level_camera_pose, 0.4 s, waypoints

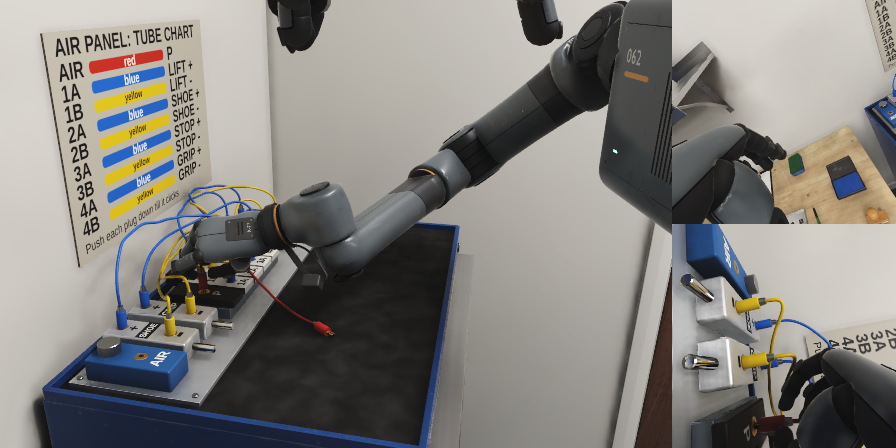R -202 389 829, -50 70 51, -86 -32 -40, 6, tips 18 31 107, 25 62 109, 6 44 74, -13 40 67. L 42 11 320, 0 100 0, 100 0 -1, 96, tips 17 13 122, 29 -106 123, 6 -107 125, -18 -107 121. Base. Camera 453, 0 35 94, 100 0 0
R449597457450570551414468460006t500500500i500500500m500500500r500500500 L511503330500600500600500499096t500500500i500500500m500500500r500500500 B500500500

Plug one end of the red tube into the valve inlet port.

R449594457455581538413468463006r500499499
